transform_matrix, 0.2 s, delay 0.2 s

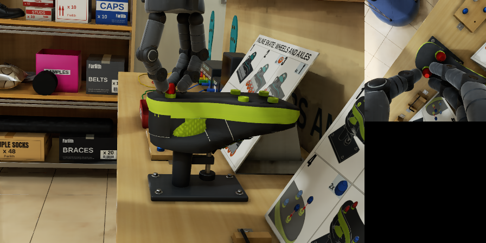R 565 -165 216, 0 0 -100, 82 57 0, 12, tips 0 -18 177, 15 16 178, -15 17 178. Base. Camera 473 -968 359, 14 96 -26, 99 -13 7
matrix: -0.574 0.819 -0.002 0.565 0.819 0.574 -0.001 -0.165 0.000 -0.002 -1.000 0.216; gripper: 0.012; thumb: 0.000 -0.018 0.177; index: 0.015 0.016 0.178; middle: -0.015 0.017 0.178
base: 0.000 0.000 0.000

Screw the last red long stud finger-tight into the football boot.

matrix: -0.574 0.819 0.000 0.569 0.819 0.574 0.001 -0.167 0.001 0.000 -1.000 0.216; gripper: 0.011; thumb: 0.000 -0.017 0.177; middle: -0.015 0.016 0.178
